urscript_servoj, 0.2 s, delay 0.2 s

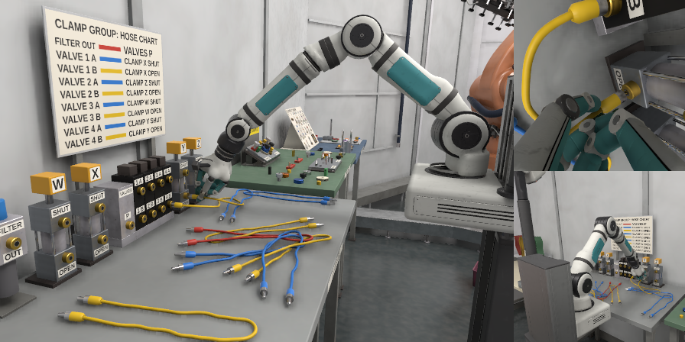R joints -13 41 91 -14 18 92, 761 146 56, 50 4 -86, 35 -92 16, 12, tips 0 -11 148, -20 7 93, 12 17 146, -6 7 147, 12 4 124. Torso joints 670. Base. Camera 123 1132 393, 40 -89 -22, -91 -42 1
servoj([-0.2290, 0.7213, 1.5854, -0.2362, 0.3152, 1.5980])
rq_move(236)
set_thumb([0.000, -0.011, 0.148])
set_index([-0.020, 0.007, 0.093])
set_middle([0.012, 0.017, 0.146])
set_ring([-0.006, 0.007, 0.147])
set_little([0.012, 0.004, 0.124])
set_torso([0.670])
set_base([0.000, 0.000, 0.0000])

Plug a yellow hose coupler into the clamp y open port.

servoj([-0.2280, 0.7184, 1.5886, -0.2355, 0.3148, 1.5967])
rq_move(255)
set_thumb([0.000, 0.005, 0.138])
set_index([-0.020, 0.007, 0.094])
set_ring([-0.004, 0.005, 0.146])
set_little([0.013, 0.004, 0.124])
set_base([0.000, 0.000, -0.0001])
